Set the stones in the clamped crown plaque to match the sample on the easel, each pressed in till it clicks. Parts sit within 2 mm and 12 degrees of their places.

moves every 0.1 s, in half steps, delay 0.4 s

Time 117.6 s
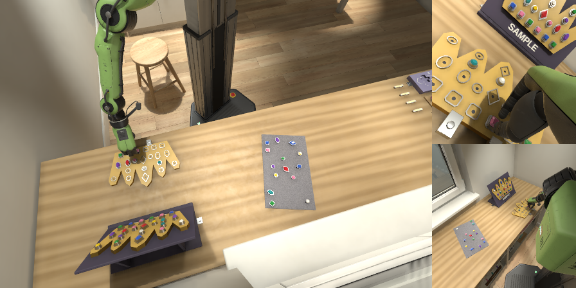C565 R411711340491600501526504403000t515537624i516557625m506544574r490541566e425604401

R503506500t500508497i501492497m500500498r500500498
R503508500498500501500t501512496i502488496m500500497r500500497
R500508500t501512496i502488496m500500497r500500497
R498506501498502501500m500500497r500500497
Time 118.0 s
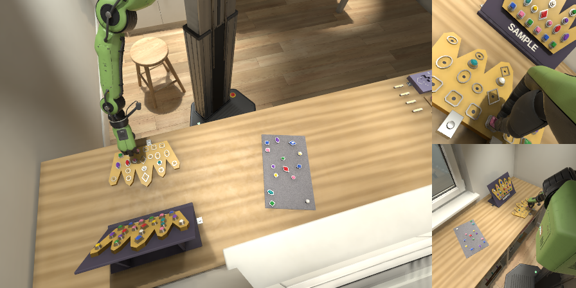C565 R411711340491600501526504403000t515541625i516554626m506544574r490541566e425605401

Rm500500497r500500497
Rt501510496i502491496m500500497r500500497
Rt501512496i502490496m500500497r500500497
R498502501t501509497i501492497
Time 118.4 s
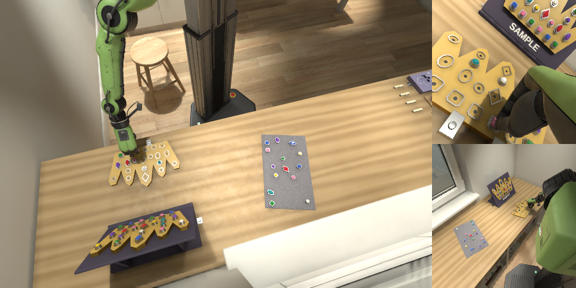C565 R412712340491600501526503403000t515542624i517551625m506544571r490541563e426606401

R498488501503498498500t500505498i500496498m501500500r500500501
R499474496505496496500t500496500i499504500m500500504r500500505
R519472472499492498500t500490500i499509500m500500506r500499506
R546476447491488501500i499509500m499500506r500500506
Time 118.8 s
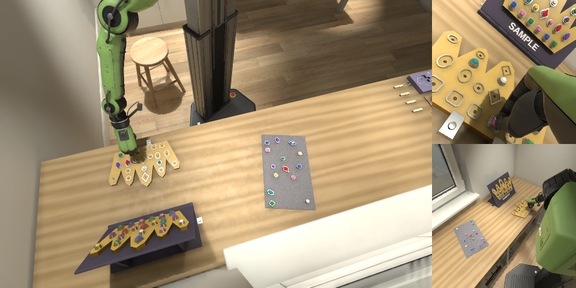C565 R412712340491600501525503403000t515542624i517552625m506544567r490541558e425606401

R565484433486486505500m500500502
R576490428484486505500t500497500i499504500m500500501
R583496430484488502500t500493500i499507500
R587498437484490502500t500494500
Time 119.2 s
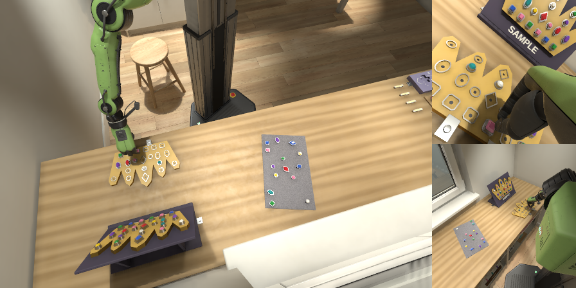C565 R416707334492600500531502405002t515534624i516559625m506544573r490540565e424602398

R593498440485492503500
R597498442484492505500
R598500448485492503500
R600500455485492503500
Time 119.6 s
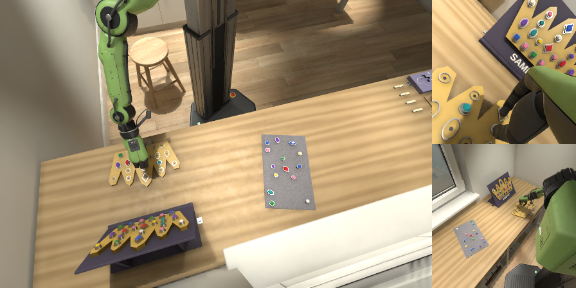C565 R430706321490599489538493408011t515529624i515565625m506544574r490540566e429605394

R602502461487492502500
R605502464488492504500
R606504473491492504500
R608504479492492503500
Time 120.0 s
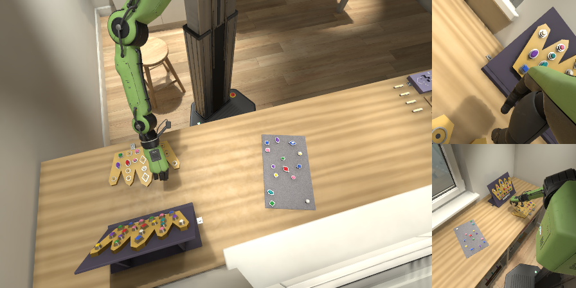C565 R451706309488597477544484411015t515526624i515568625m506544574r490540566e436614392

R611504486494492505500
R612504491496492505500
R614504497498490504500
R613504502498490504500
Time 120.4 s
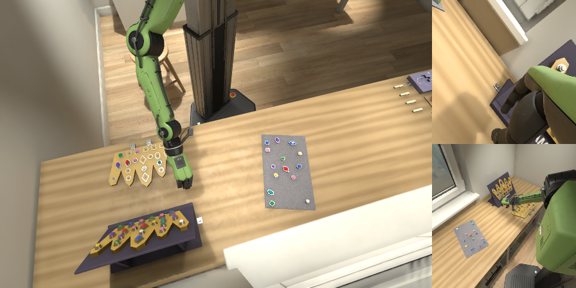C565 R476706301487594468550478416015t515526624i515568625m506544574r490540566e447623392

R610504509501490504500
R609504515502488506500
R610502519503488508500
R610502522505488506500
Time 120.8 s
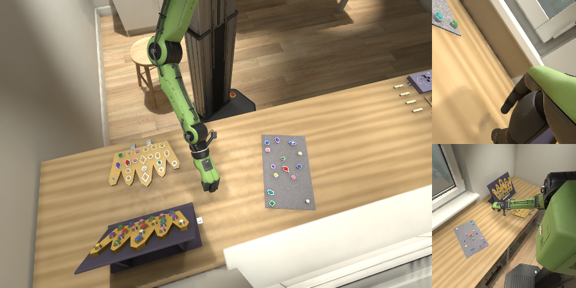C565 R497707300486593465555478420015t515526624i515568625m506544574r490540566e461632392

R609502525506488505500
R607504529507486507500
R608502530507486507500
R609502532510484507500
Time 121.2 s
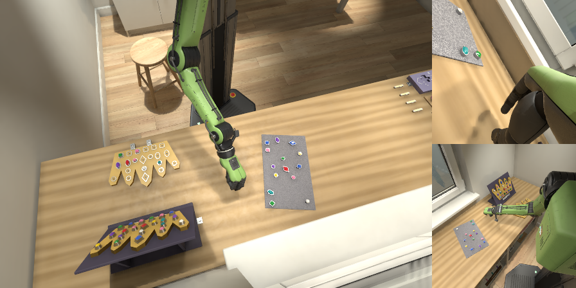C565 R520708302484593466563483424015t515526624i515568625m506544574r490540566e476638393

R601502531510484507500
R588502530510486507500
R566504526509488506500
R547504520506492505500
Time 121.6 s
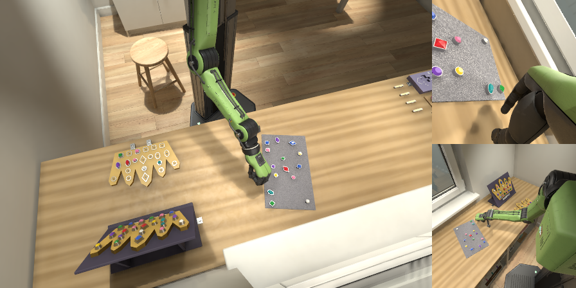C565 R542708308483594469571490431015t515526624i515568625m506544574r490540566e493640393

R525504511504496502500
hold
R501500502
hold
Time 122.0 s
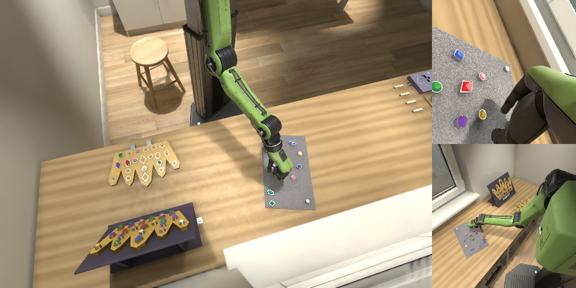C565 R559709314481595474578498438015t515526624i515568625m506544574r490540566e505639393

R500502500
R499514498
R496526495
R498530497
R500526500
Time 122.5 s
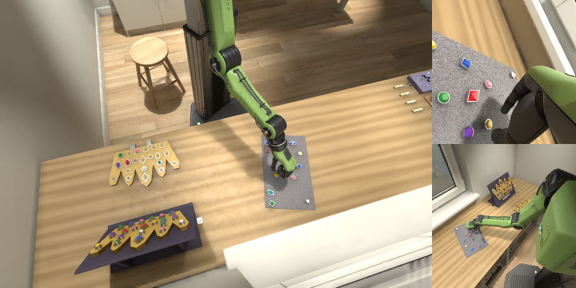C565 R561709315481595475579499438015t515526624i515568625m506544574r490540566e505639393

R501518502t501505499i501496499m500500499r500500499
R500512500500500500500t500502500i500498500m500500501
Rt500503500i500498500m500499500
Rt501506499i501495499m500500497r500500497
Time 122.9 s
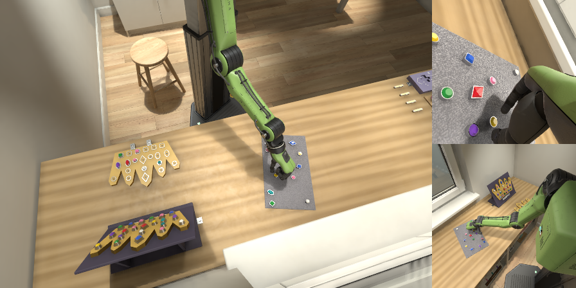C565 R561715314481595475579500438015t515526624i515568625m506544574r490540566e508638391

Rt500501500i500499500m499500500r500500501
Rt500503499i500496499m500500499r500500499
Rt499499501i499501501m500500502r500500502
R500502500t500501501i500498501
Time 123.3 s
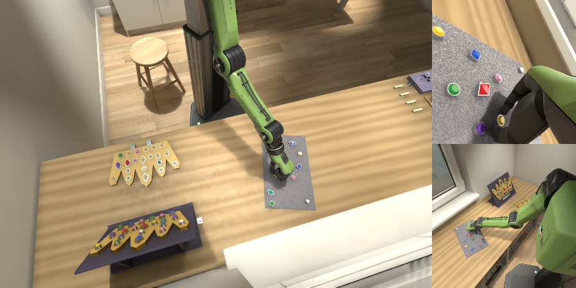C565 R561717314481595475579499439010t515529624i515565625m506543574r490541565e509637390

Rt500502501
Rt500504500i500496500
Rt500505500i500495500
Rt500501500i500498500
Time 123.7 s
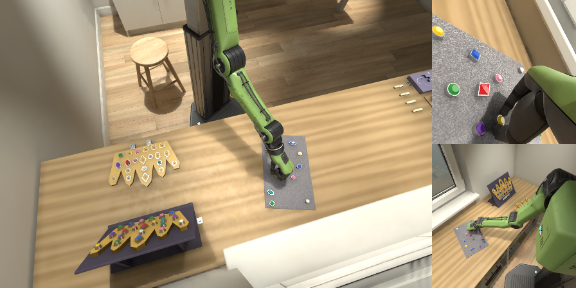C565 R561717314481595475579500438006t515532624i515563625m506543573r490540565e509637390

Rt501506498i501495498m500500499r500500499
Rt501510497i501491497m500500497r500500497
R498496501t502511496i502490496
R498484501m500500497r500500497
R488470497497504500500t501509498i501492498m500500497r500500497
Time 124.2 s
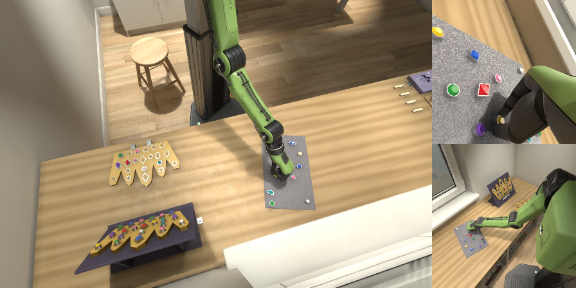C565 R561717314481595475579499439004t515533625i515561626m506543574r490540566e509637390

R468460493495508494500t500506499i500495499m500500497r500500497
R443462489494514492500t500505499m500500497r500500497
R422474487493516493500m500500497r500501498
R411486486494516495500t500506498i501493498
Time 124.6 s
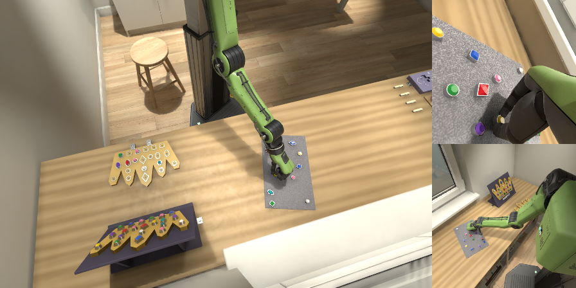C565 R560714314481595475579499438003t515534624i516560625m506544571r490541562e506638392

R406492489494516495500t500508498
R405494492495514496500t500505499i501495499
R404498493496514498500
R405500492498514497500m500500501r500500501
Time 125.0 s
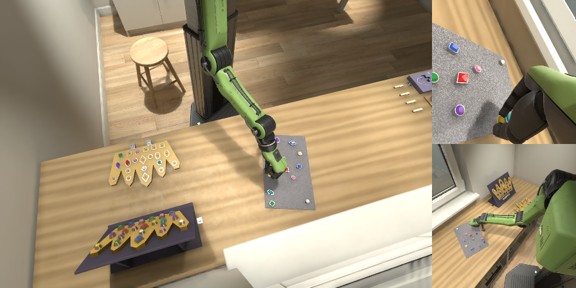C565 R547708312483595473572493431004t515534625i515560626m506544567r490541559e491641395

R406500489498512497500
R409498490496512498500
R407496491499512498500
R405494495499512498500
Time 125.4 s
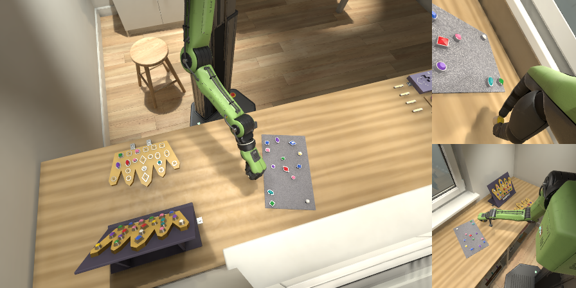C565 R527707310483594471564488424004t515533625i516560626m506544566r490541559e475639396

R405494495499512498500
R405492495499510498500
R406492494500510500500
R406490494502512499500
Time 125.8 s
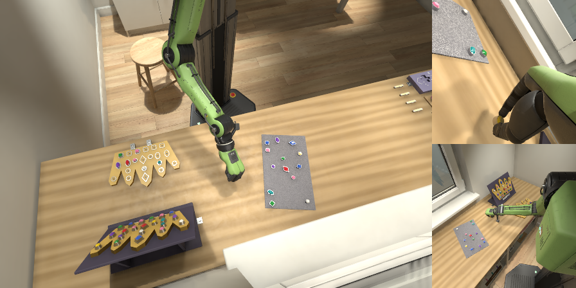C565 R507707308482594472557486419004t515534625i516560626m507544567r490541560e460633396

R406488494502512499500
R405486495502510499500
R405486495503510500500
R407486498503510500500
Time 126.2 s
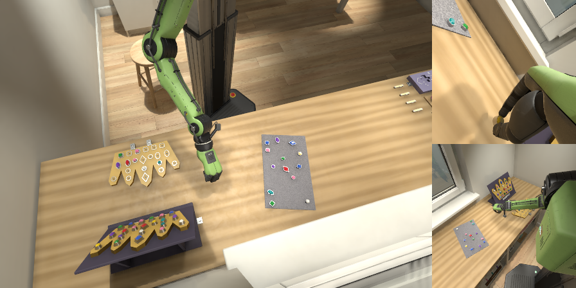C565 R487705307481594473550485415004t515534625i516560626m507544567r490541560e447625395

R410484498504512499500
R411482500504512499500
R411482500506510501500
R410480498506510501500
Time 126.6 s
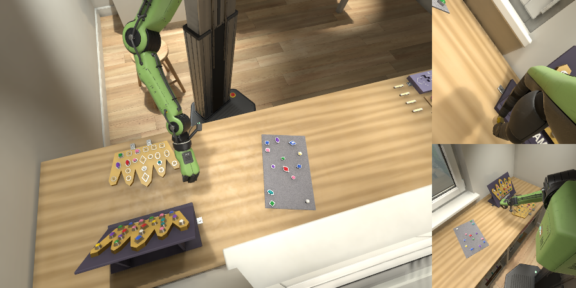C565 R465702307480595477542487410004t515534625i516560626m507544567r490541560e437614392

R409476497506512501500
R410474498506512501500
R410472501506512501500
R410472501508514501500
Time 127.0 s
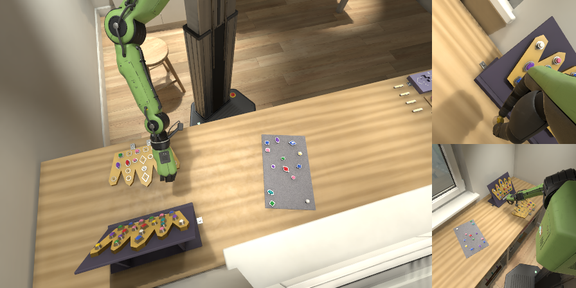C565 R445698307479596482535490407004t515534625i516560626m507544567r490541560e430604389

R411470503507514503500e489454481
R416468504507512503500
R417464505507512503500
R423468506507512503500
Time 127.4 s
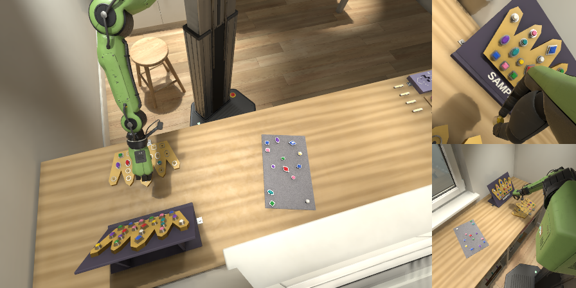C565 R426692307477597488526494404004t515534625i516560626m507544567r490541560e426593385

R429468507506512501500
R436470507506512501500
R445470505507510503500
R455472506504508502500
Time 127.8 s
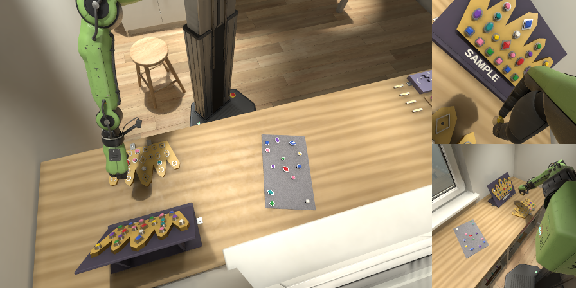C565 R410686308475597494518499402004t515534625i516560626m507544567r490541560e425585382

R465478503504506502500
R478486504
R491494501501502502500
hold
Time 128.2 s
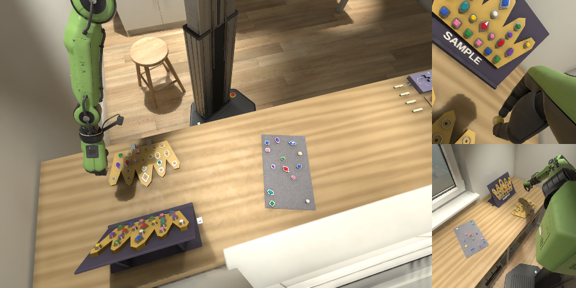C565 R397680309474597500511503401004t515534625i516560626m507544567r490541560e425580380

hold
hold
hold
hold
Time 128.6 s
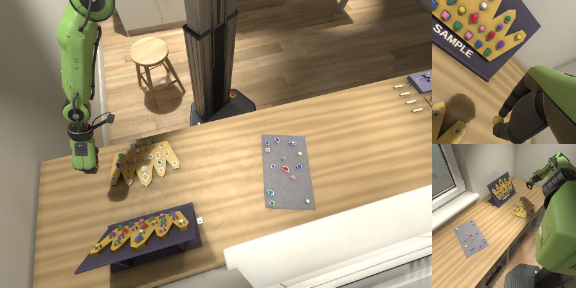C565 R393677310474596502508505400004t515534625i516560626m507544567r490541560e426579379

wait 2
R502504499
R502514499e500514500
R500528500e500528500
R500542500e500542503
R500552500e497554507
R500558500e497558510
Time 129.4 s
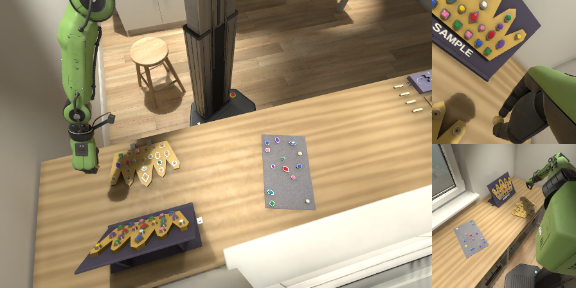C565 R393680310473596502508505400004t515534625i516560626m507544567r490541560e426580379

R499554498502500499500e497554507
R499550498e500550503
R499548496e500546500
R499546496e500544500
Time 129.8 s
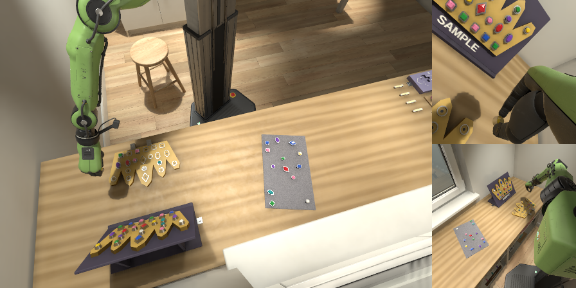C565 R393691310473596501508503400004t515534625i516560626m507544567r490541560e425591380

R499546496e500544500
R499546498e500544500
R499540498e502538496
R499526498e503526493
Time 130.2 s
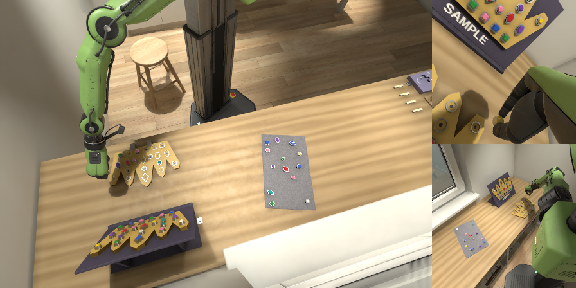C565 R393699310474597501508503400004t515534625i516560626m507544567r490541560e425601380

hold
hold
R501500502
hold
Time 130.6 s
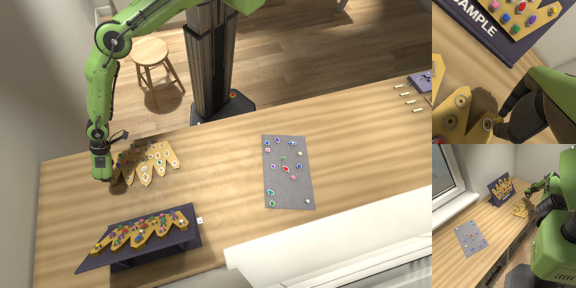C565 R393707310474597502508505400004t515534625i516560626m507544567r490541560e426609379

hold
R500502500496510505500
R498504501491518509500
R498510504488520511500
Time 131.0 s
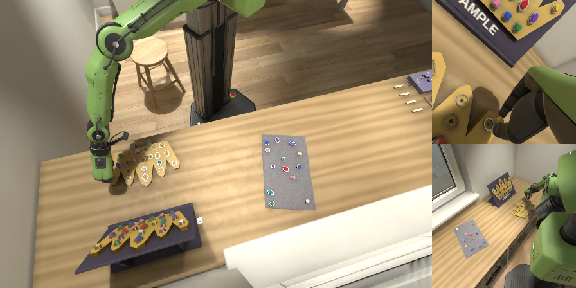C565 R393708310474597503508505400004t515534625i516560626m507544567r490541560e426609379

R497516502485518511500
R497520502489512505500
R498520501493504500500
R499516498496498498500
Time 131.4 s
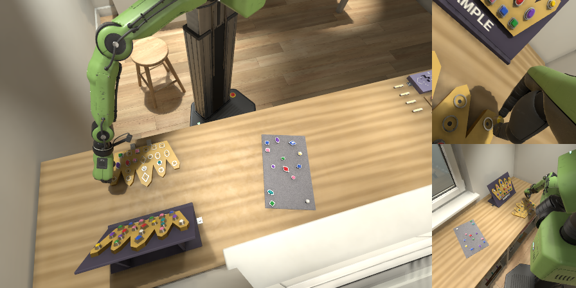C565 R393709310469595500498500400004t515534625i516560626m507544567r490541560e425609379

R502512499
R502510499
R502508499498500501500
R502508499
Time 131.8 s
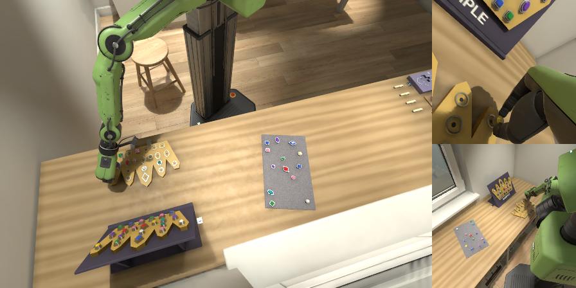C565 R392713310468595496494493400004t515534625i516560626m507544567r490541560e425615384

R501506502497500500500
R500504503
Ri501493498
Rt502506498i501492497m500500499r500500499
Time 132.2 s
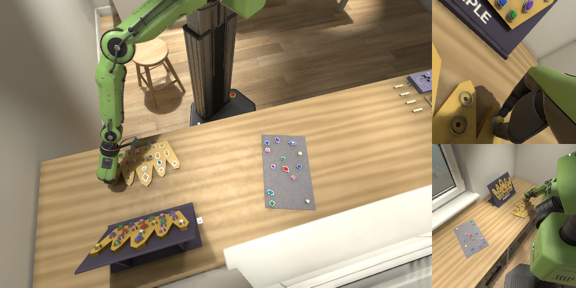C565 R392714310467594495494493400003t515534625i516561626m507544567r490541560e425617384

Rt502507498i501491497
R498502501t502506499i501493498m500500499
R500492500500500500500t500502500i500498500
R500482497503500500500t500499500i500501500m500500501r500500501
R510470483502496506500t500497500i500502500
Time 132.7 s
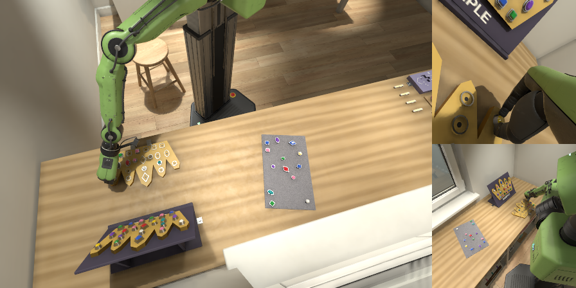C565 R392714310468594495493492401003t514534624i516561626m507544567r490541559e425618384

R524464468503492510500t500493500i500507500m500500502r500500502
R552470455501486514500i499505500m500500502r500499504
R576480452498480514500t500497500i499502500m500501503r500499505
R596490458497478512500t500496500i499503500m500501503
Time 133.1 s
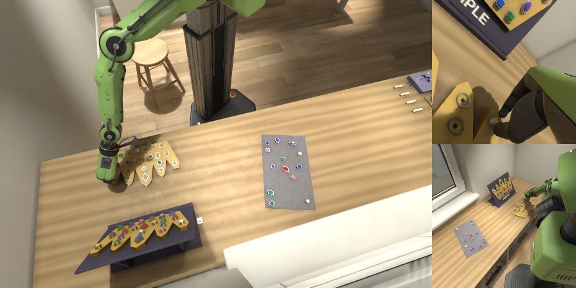C565 R393710307465594495496493400005t515533625i516562626m507544567r490541560e425614382

R603498468496480508500m500500502r500500502
R607502477496480505500m500500502r500500501
R608504486496480505500m500500502r500500501
R609500493496482505500
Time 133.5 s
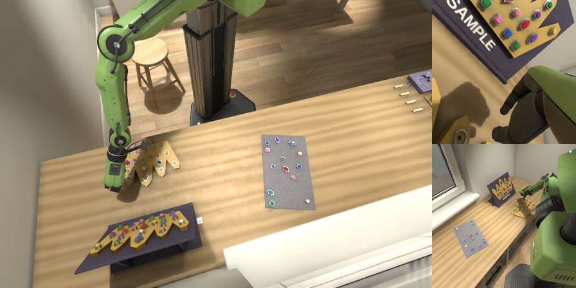C565 R410706298458590488510492401014t515527624i515567626m507545571r490540565e428609376

R607496501498482504500m499500502
R607496509498482501500
R609498515498482501500m500499501
R609500517500482500500
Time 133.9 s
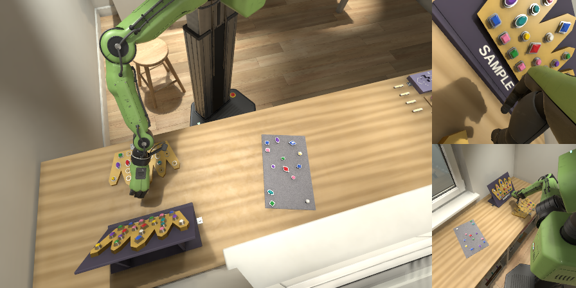C565 R432706295456588480524490403016t515525624i515568626m507544573r490540566e429612376

R608500520499482498500
R607500519499484498500
R607500519499484498500
R605502513499484498500
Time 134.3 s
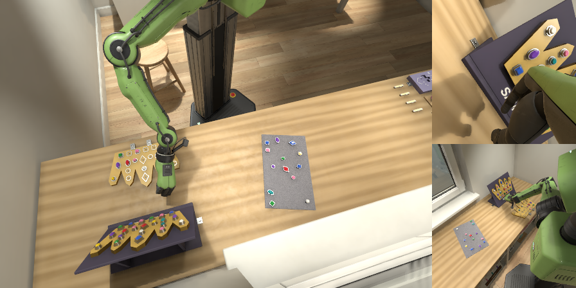C565 R455706298459587474537490408016t515525624i515569626m506543574r490540566e430618378

R607504504499484498500
R610506495499486498500
R611506486499488498500
R610504482499488498500
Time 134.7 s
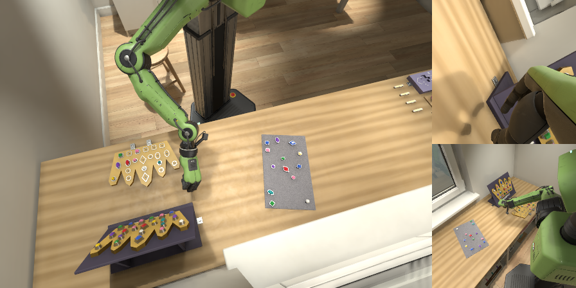C565 R475706301462587469546489412016t515525624i515569626m507543574r490540566e434633383

R608502481502488499500
R606500483502488499500
R606500480503486500500
R608500479504486502500
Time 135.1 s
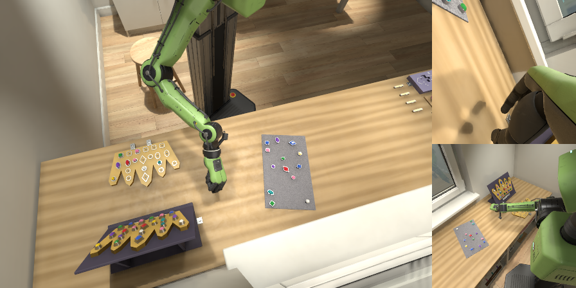C565 R499707298466588466554488416016t515525624i515569626m507543574r490540566e450652386

R610502477506486501500
R608504476507486500500
R606506475508486501500
R598504478508486504500
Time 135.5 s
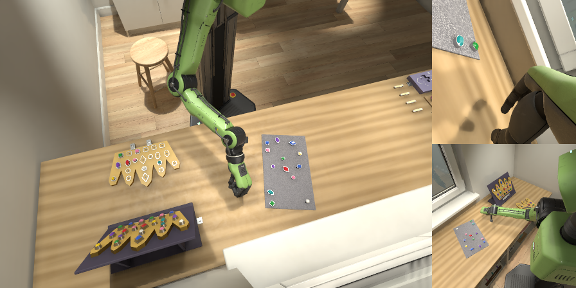C565 R525707293469588465562491422016t515525624i515569626m507543574r490540566e472662384

R586504482508488504500
R566502489507490503500
R547502493504492502500
R525502497503496500500
